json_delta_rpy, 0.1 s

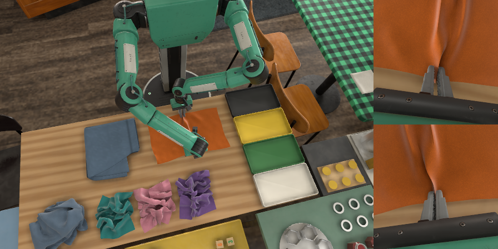R 643 -62 16, -25 0 -97, -3 100 0, 3. L 425 -66 16, 26 0 -97, 2 -100 0, 7. Base. Camera 1034 -239 1293, -39 13 -91, 25 97 3

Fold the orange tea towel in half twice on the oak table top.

{"right": {"position": {"x": 0.4, "y": 0.1, "z": 0.0}, "grip": 0.04}, "left": {"rotation": {"roll": 0.0, "pitch": -0.1, "yaw": 0.2}}}
